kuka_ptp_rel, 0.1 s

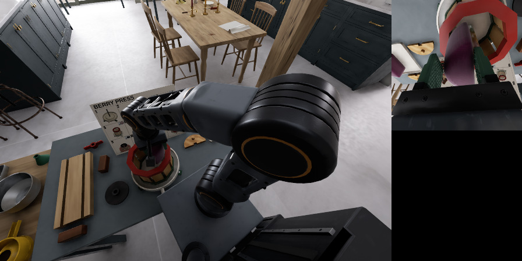R joints -25 -13 137 0 57 34, 301 110 1038, 0 0 -100, 17 99 0, 54. Torso joints 505. Base. Camera 0 127 1522, 48 -31 -82, -55 -84 0

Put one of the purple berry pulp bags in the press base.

PTP_REL {A1 -0.26, A2 0.77, A3 0.52, A4 0.00, A5 -1.29, A6 0.27}
GRIP(44.4)
